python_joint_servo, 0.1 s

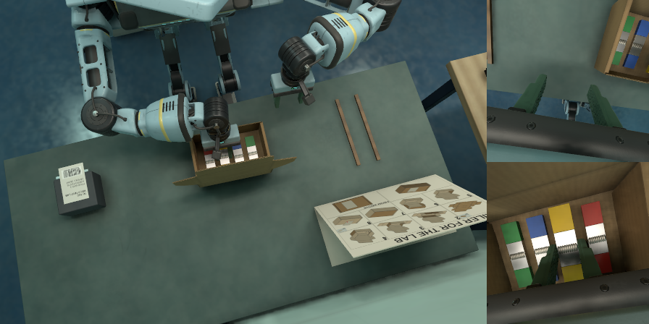R joints 114 10 -84 95 62 -93 83, 537 23 851, 34 -1 -94, -1 -100 0, 30. L joints 129 58 -79 126 94 -98 68, 440 244 964, 17 -1 -98, -1 -100 1, 62. Torso joints 338. Base. Camera 804 20 1986, -20 5 -98, 21 98 1
right.servo_j([1.981, 0.166, -1.472, 1.650, 1.087, -1.623, 1.455])
right.gripper.move(0.030)
left.servo_j([2.247, 1.010, -1.372, 2.207, 1.642, -1.702, 1.195])
left.gripper.move(0.062)
torso.move(0.338)
base.move(0.000, 0.000, 0.000)

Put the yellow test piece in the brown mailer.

right.servo_j([1.948, 0.173, -1.505, 1.648, 1.052, -1.584, 1.463])
right.gripper.move(0.000)
left.servo_j([2.248, 1.010, -1.372, 2.208, 1.643, -1.703, 1.196])
